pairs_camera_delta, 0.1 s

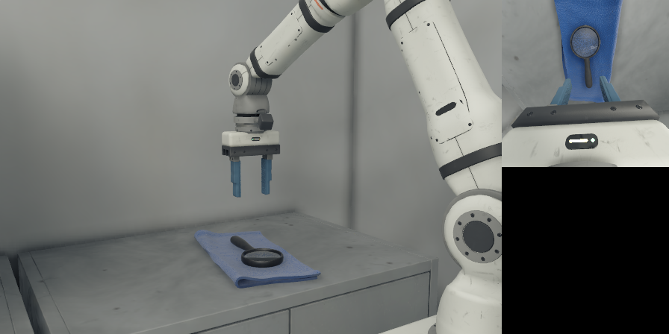R 1 47 1046, 1 99 14, -91 7 -40, 54. Camera 337, -1 -99 -14

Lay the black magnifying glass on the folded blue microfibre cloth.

position x=+5 y=-16 z=-8 rotation rx=-0.2 ry=+0.1 rz=-0.2
